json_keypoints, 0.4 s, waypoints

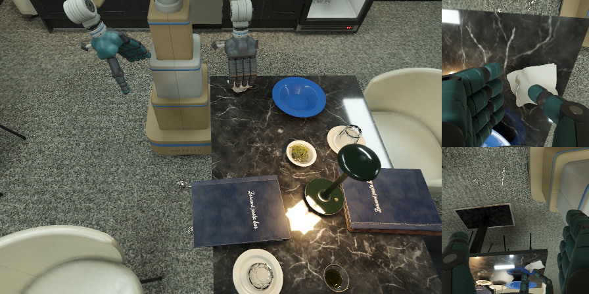R 348 -134 882, 5 37 -93, -99 15 0, 156, tips 0 -96 181, 43 93 184, 14 93 184, -14 93 184, -43 93 184. L 320 306 812, 31 4 -95, -94 -12 -31, 42, tips 0 35 180, 43 -32 184, 14 -32 184, -14 -32 184, -43 -32 184. Camera 1159 179 1630, -51 4 -86, 3 100 2
{"right": {"points": [341.5, -177.8, 993.0, 435.3, -146.5, 881.6, 260.8, -120.5, 881.7], "thumb": [0.0, -95.9, 180.6], "index": [42.7, 92.9, 183.6], "middle": [14.2, 92.9, 183.6], "ring": [-14.2, 92.9, 183.6], "little": [-42.7, 92.9, 183.6]}, "left": {"points": [282.9, 301.6, 926.3, 290.4, 302.6, 802.6, 348.9, 310.0, 821.7], "thumb": [0.0, 35.5, 180.3], "index": [42.7, -32.3, 183.6], "middle": [14.2, -32.3, 183.6], "ring": [-14.2, -32.3, 183.6], "little": [-42.7, -32.3, 183.6]}}

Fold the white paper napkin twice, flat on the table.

{"right": {"points": [341.4, -176.8, 993.5, 435.8, -146.6, 882.3, 261.3, -120.8, 881.1], "thumb": [0.0, -95.8, 180.6], "index": [42.7, 92.8, 183.7], "middle": [14.2, 92.8, 183.7], "ring": [-14.2, 92.8, 183.7], "little": [-42.7, 92.8, 183.7]}, "left": {"points": [302.4, 316.1, 924.0, 290.0, 312.2, 800.3, 353.3, 327.3, 811.0], "thumb": [0.0, 37.6, 180.3], "index": [42.7, -34.3, 183.7], "middle": [14.2, -34.3, 183.7], "ring": [-14.2, -34.3, 183.7], "little": [-42.7, -34.3, 183.7]}}
